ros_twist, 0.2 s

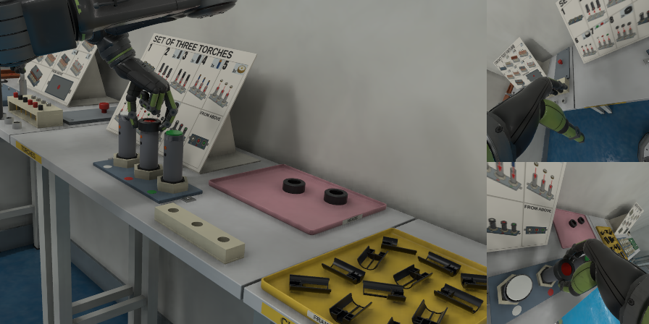R 416 -194 124, -1 0 -100, 40 -92 0, 41, tips 12 17 124, 24 74 126, 6 73 125, -10 43 56, -22 42 51. L 390 217 181, 0 -1 -100, -100 0 0, 96, tips 15 12 123, 21 -106 124, 4 -106 125, -13 -107 122, -28 -104 102. Base. Camera -523 -882 422, 85 42 -31, 46 -88 7

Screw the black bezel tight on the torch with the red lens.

right_twist: {linear: {x: 0.000, y: 0.000, z: 0.000}, angular: {x: 0.00, y: 0.00, z: 0.00}}
right_gripper: {position: 0.050}
right_thumb: {thumb_x: 0.001, thumb_y: -0.033, thumb_z: 0.000}
right_index: {index_x: 0.001, index_y: 0.030, index_z: 0.000}
right_middle: {middle_x: 0.000, middle_y: 0.032, middle_z: 0.001}
right_ring: {ring_x: 0.001, ring_y: 0.001, ring_z: 0.006}
right_little: {little_x: 0.000, little_y: 0.000, little_z: 0.000}
left_twist: {linear: {x: 0.000, y: 0.000, z: 0.000}, angular: {x: 0.00, y: 0.00, z: 0.00}}
left_gripper: {position: 0.096}
left_thumb: {thumb_x: 0.000, thumb_y: 0.000, thumb_z: 0.000}
left_index: {index_x: 0.000, index_y: 0.000, index_z: 0.000}
left_middle: {middle_x: 0.000, middle_y: 0.000, middle_z: 0.000}
left_ring: {ring_x: 0.000, ring_y: 0.000, ring_z: 0.000}
left_little: {little_x: 0.000, little_y: 0.000, little_z: 0.000}
cmd_vel: {linear: {x: 0.000, y: 0.000}, angular: {z: 0.00}}
